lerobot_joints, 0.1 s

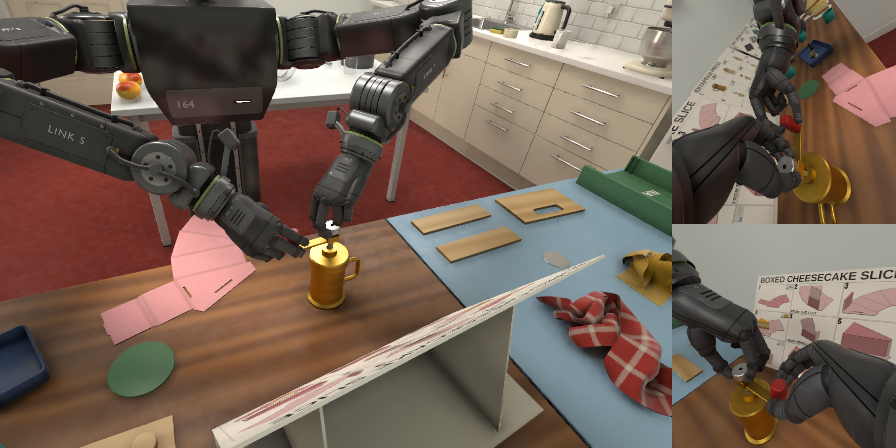R joints 99 30 -114 101 71 -16 86, 524 65 957, -23 67 -71, 95 32 0, 24, tips 13 21 104, 20 58 106, 5 57 105, -8 34 56, -18 33 50. L joints 114 48 -121 109 100 -38 1, 511 128 961, -1 3 -100, -58 82 3, 17, tips 14 -24 104, 20 -52 105, 5 -55 105, -8 -34 51, -18 -33 45. Torso joints 680. Base. Camera 957 -46 1316, -74 31 -59, 34 94 7
{"right_j1.pos": 99.1, "right_j2.pos": 29.6, "right_j3.pos": -113.6, "right_j4.pos": 101.3, "right_j5.pos": 71.0, "right_j6.pos": -15.6, "right_j7.pos": 85.5, "right_grip.pos": 30, "right_thumb_x.pos": 12.7, "right_thumb_y.pos": 20.7, "right_thumb_z.pos": 104.5, "right_index_x.pos": 19.6, "right_index_y.pos": 57.7, "right_index_z.pos": 105.6, "right_middle_x.pos": 4.9, "right_middle_y.pos": 57.5, "right_middle_z.pos": 105.5, "right_ring_x.pos": -8.1, "right_ring_y.pos": 34.1, "right_ring_z.pos": 55.5, "right_little_x.pos": -18.2, "right_little_y.pos": 33.1, "right_little_z.pos": 49.9, "left_j1.pos": 114.2, "left_j2.pos": 48.4, "left_j3.pos": -120.7, "left_j4.pos": 109.2, "left_j5.pos": 100.4, "left_j6.pos": -38.3, "left_j7.pos": 0.6, "left_grip.pos": 21, "left_thumb_x.pos": 14.2, "left_thumb_y.pos": -23.9, "left_thumb_z.pos": 104.1, "left_index_x.pos": 20.4, "left_index_y.pos": -51.9, "left_index_z.pos": 104.7, "left_middle_x.pos": 4.6, "left_middle_y.pos": -54.8, "left_middle_z.pos": 105.2, "left_ring_x.pos": -8.0, "left_ring_y.pos": -33.5, "left_ring_z.pos": 50.5, "left_little_x.pos": -17.6, "left_little_y.pos": -33.1, "left_little_z.pos": 45.2, "t1.pos": 679.8, "forward.pos": 0.0, "left.pos": 0.0, "turn_left.pos": 0.0}

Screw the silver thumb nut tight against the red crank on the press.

{"right_j1.pos": 99.2, "right_j2.pos": 29.5, "right_j3.pos": -113.7, "right_j4.pos": 101.1, "right_j5.pos": 71.2, "right_j6.pos": -15.4, "right_j7.pos": 85.3, "right_grip.pos": 29, "right_thumb_x.pos": 12.8, "right_thumb_y.pos": 21.6, "right_thumb_z.pos": 104.5, "right_index_x.pos": 19.6, "right_index_y.pos": 57.7, "right_index_z.pos": 105.6, "right_middle_x.pos": 4.9, "right_middle_y.pos": 57.4, "right_middle_z.pos": 105.5, "right_ring_x.pos": -8.2, "right_ring_y.pos": 34.3, "right_ring_z.pos": 55.5, "right_little_x.pos": -18.1, "right_little_y.pos": 33.1, "right_little_z.pos": 50.0, "left_j1.pos": 101.3, "left_j2.pos": 45.9, "left_j3.pos": -106.1, "left_j4.pos": 93.3, "left_j5.pos": 127.1, "left_j6.pos": -57.3, "left_j7.pos": -54.9, "left_grip.pos": 3, "left_thumb_x.pos": 13.6, "left_thumb_y.pos": -37.1, "left_thumb_z.pos": 100.2, "left_index_x.pos": 19.0, "left_index_y.pos": -44.9, "left_index_z.pos": 102.4, "left_middle_x.pos": 4.4, "left_middle_y.pos": -45.3, "left_middle_z.pos": 101.5, "left_ring_x.pos": -8.1, "left_ring_y.pos": -33.6, "left_ring_z.pos": 48.9, "left_little_x.pos": -17.6, "left_little_y.pos": -33.1, "left_little_z.pos": 43.7, "t1.pos": 679.9, "forward.pos": 0.1, "left.pos": -0.1, "turn_left.pos": 0.0}
